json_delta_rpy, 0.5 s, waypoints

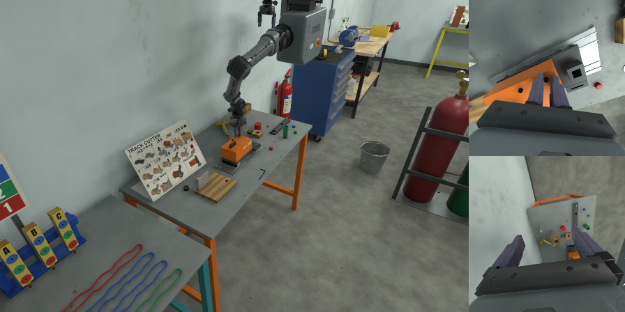R 340 -218 643, 0 0 -100, -100 0 0, 94. L 179 404 134, 0 -1 -100, -58 -81 1, 17. Base. Camera -689 1750 1079, 46 -68 -57, -84 -55 -1

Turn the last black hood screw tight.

{"right": {"position": {"x": -0.1, "y": -0.1, "z": -0.2}}, "left": {"position": {"x": 0.3, "y": 0.0, "z": 0.9}, "rotation": {"roll": 0.4, "pitch": 0.0, "yaw": 56.8}}}
